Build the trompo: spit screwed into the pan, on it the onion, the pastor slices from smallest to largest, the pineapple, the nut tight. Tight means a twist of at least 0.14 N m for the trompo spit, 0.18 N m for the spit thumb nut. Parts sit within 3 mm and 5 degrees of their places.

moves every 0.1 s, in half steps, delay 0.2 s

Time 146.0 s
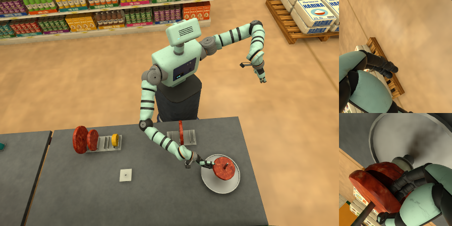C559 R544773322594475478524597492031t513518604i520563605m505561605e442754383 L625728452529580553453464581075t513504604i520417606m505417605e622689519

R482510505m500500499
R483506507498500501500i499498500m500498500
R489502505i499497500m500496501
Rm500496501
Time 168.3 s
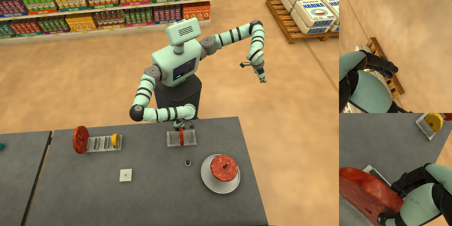C559 R498772382526597501404526495024t513520604i520556605m505558605e440704376 L625728452529580553453464581075t513504604i520417606m505417605e622688519

Rt500499500i500501500m500496500
Rt500499500m500496500
Rt501508498i499495499m500498499
Rt502518495i499491498m500495498
Rt502525491i499488496m500492495
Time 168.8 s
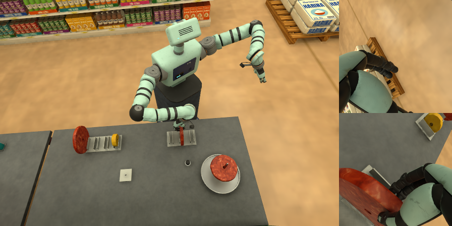C559 R498772382526597501404526495021t513521605i520555605m505553605e440704376 L625728452529580553453464581075t513504604i520417606m505417605e622688519

Rt502522492m500490495
R498492501i498488496
R498484501
R499472503m499490496
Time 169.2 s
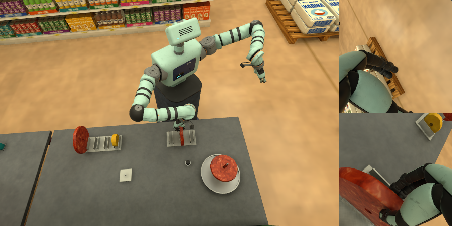C559 R498772382526597501403526495016t513525604i521553605m506554604e441704376 L625728452529580553453464581075t513504604i520417606m505417605e622688519

R499462503
R498454504
R498454504
R499466503
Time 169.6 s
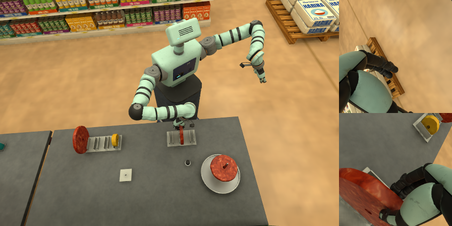C559 R498766382526597501403526495016t513525604i520553605m505554605e440702376 L625728452529580553453464581075t513504604i519417606m505417605e622688519

R498480501
R498488501
hold
hold
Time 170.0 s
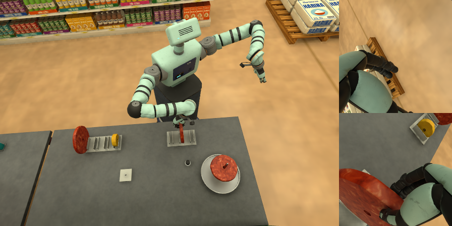C559 R498761382526597501404526495016t513526604i520554605m505554605e439698377 L625728452529580553453464581075t513504604i520417606m505417605e622688519

hold
hold
R498496501
hold
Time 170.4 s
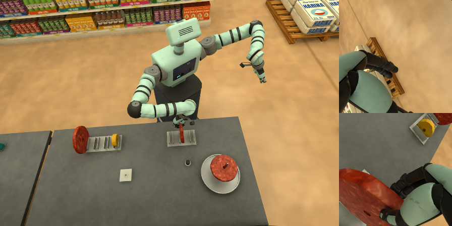C559 R498761382526597501404526495016t513526604i520554605m505554605e439698377 L625728452529580553453464581075t513504604i520417606m505417605e622688519

hold
hold
R502484496500502493500
R508468487500504483500
R521450474501506466500
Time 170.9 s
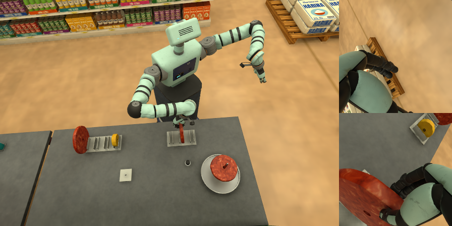C559 R498761382527596501404527495016t513526604i520554605m505554605e439698377 L625728452529580553453464581075t513504604i520417606m505417605e622688519

R532438461501508453500
R540434448500506447500
R546438439499504442500
R551444433500502440500
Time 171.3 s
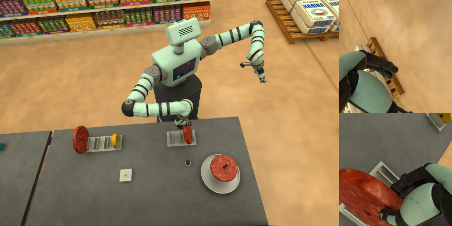C559 R505750375552585500415552500016t513525604i520554605m505554605e431697379 L625728452529580553453464581075t513504604i520417606m505417605e622688519

R553452429500500440500
R555458425498500441500
R557466424497500439500
R556476422498502438500e508546490
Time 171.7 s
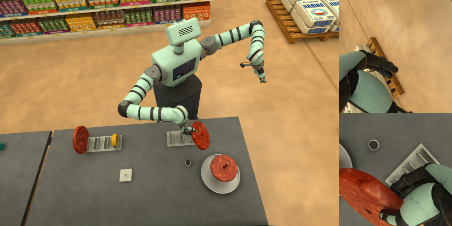C559 R518738359583555500445583501016t513525604i520554605m505554605e425701381 L625728452529580553453464581075t513504604i520417606m505417605e622688519

R556484420498504438500e512558489
R556496420497508439500e521570488
R555512421495514440500
R550526424494520446500
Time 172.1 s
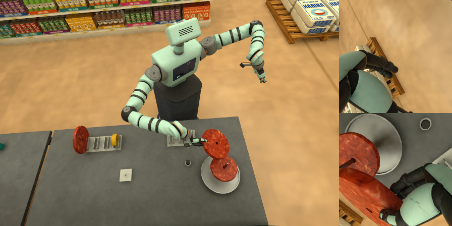C559 R532733341599514498486599501016t513525604i520554605m505554605e427711378 L625728452529580553453464581075t513504604i520417606m505417605e622688519

R538538432494522453500
R524536454495520465500
R512526475496516476500
R504510492496510488500
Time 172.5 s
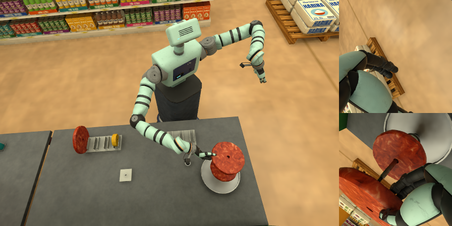C559 R541739324596478485522598497016t513525604i520554605m505554605e435728377 L625728451529580553453464581075t513504604i520417606m505417605e622689519

R502500503
hold
hold
R501500504499500496500
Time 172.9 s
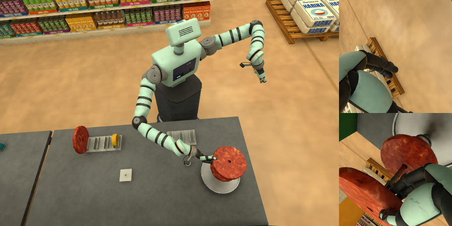C559 R542742321594472480528596494017t513525604i520554605m505554605e436734377 L625728452529580553453464581075t513504604i520417606m505417605e622688519

R501508504
R498516504500500493500
R498524504499500491500
R498530504
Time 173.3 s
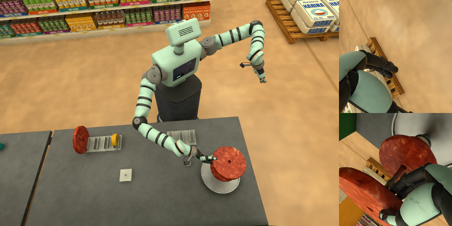C559 R543744321593470480529596494017t513525604i520554605m505554605e436736378 L625728452529580553453464581075t513504604i520417606m505417605e622689519

R498534504
R501538504
R501546504t501520493m500488495
R499544503
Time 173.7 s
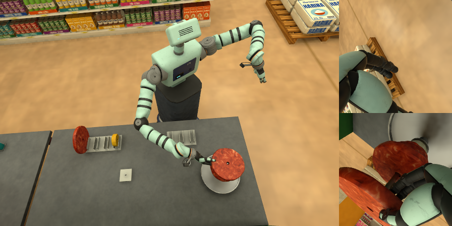C559 R542752321593468480531595494017t513525604i520554605m505554605e437742379 L625728452529580553453464581075t513504604i520417606m505417605e622689519

R498534504
R498522504
R499520503500500500500t502522492m499491496
R503508501t502515495i500497499m499497498
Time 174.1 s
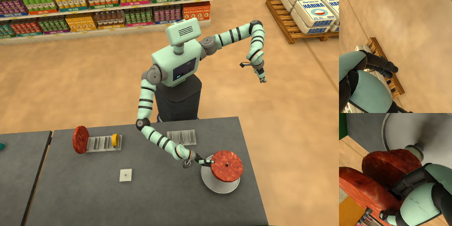C559 R542761322592468480531595493012t512525604i519550604m506551604e439748381 L625728452529580552453464581075t513504604i520417606m505417605e622688519

R503498501t500501499i501507501m500507500
R501492502t500491500i501513501m500513501
R501490504t499490500i500514501m500514502
R496496505t499491500i500511500m500514502
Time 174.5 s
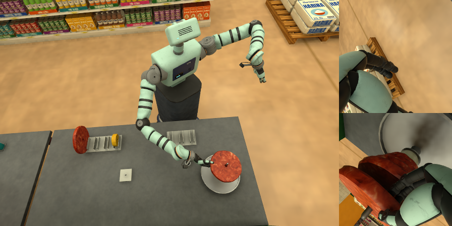C559 R541762322593469480530595494018t513523605i520553605m505552604e439748381 L625728452529580553453464581075t513504604i520417606m505417605e622689519

R492502506t500496500i500504500m500513501
R487506506t500499500i501500500m500513501
R485512506i500498500m500511500
R483514504t500501500i500499500m500510500
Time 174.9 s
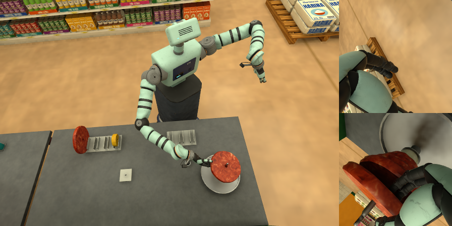C559 R540761322593468480531595493037t512514604i520566605m505561605e437748382 L625728452529580553453464581075t513504604i520417606m505417605e622689519

R485514506
R483512507
R481512508i499496500m500503501
R480508506m500497500
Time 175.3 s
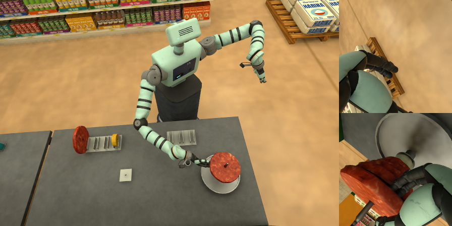C559 R537765323593468480531595493041t513514604i520567606m505568605e434750383 L625728451529580553453464581075t513504604i520417606m505417605e622689519

R483502507i499494499m500494500
R489500505m500494500
Rm500496500
Ri501501500
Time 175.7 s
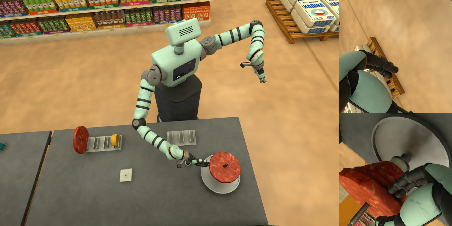C559 R533767324592468480532595493038t513515604i519563605m505567605e431752385 L625728452529580553453464581075t513504604i520417606m505417605e622689519

hold
hold
hold
hold
R499494503
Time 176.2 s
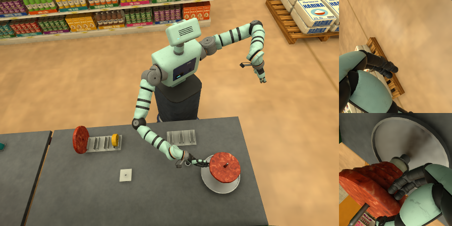C559 R533767324592468480532595493037t513515604i520563605m505564605e431752385 L625728452529580553453464581075t513504604i520417606m505417605e622689519

hold
hold
hold
R491496504
R478496508
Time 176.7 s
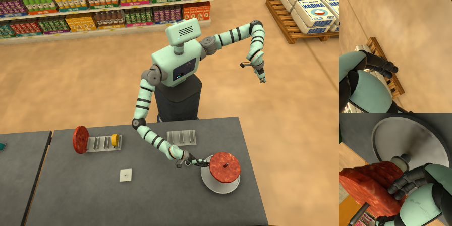C559 R533767324592468480532595493037t513515604i520563605m505564605e431752385 L625728452529580553453464581075t513504604i520417606m505417605e622689519

R456494506502498506500
R436490506503496515500
R414482499507494527500
R399476492508490540500t500499500i500502500m500501500
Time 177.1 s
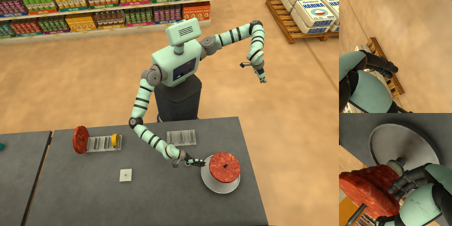C559 R526767324594471480528596494037t513515604i520563605m505564605e426750386 L625728452529580553453464581075t513504604i520417606m505417605e622689519

R393472486509486548500
R393470482509484552500
R391468480509482555500t500499500
R392466477509480555500
